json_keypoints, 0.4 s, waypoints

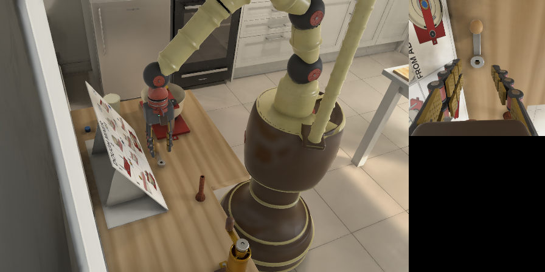R 523 304 83, -5 10 -99, -90 -44 0, 48. Base. Camera 344 1164 912, 3 -75 -66, -99 -10 7
{"arm": {"points": [528.5, 292.7, 202.0, 553.0, 319.2, 82.6, 492.4, 289.2, 82.7]}, "base": [0.0, 0.0, 0.000]}

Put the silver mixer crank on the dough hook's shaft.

{"arm": {"points": [524.8, 295.8, 167.2, 550.5, 321.5, 47.9, 489.6, 292.3, 47.6]}, "base": [0.0, 0.1, 0.000]}
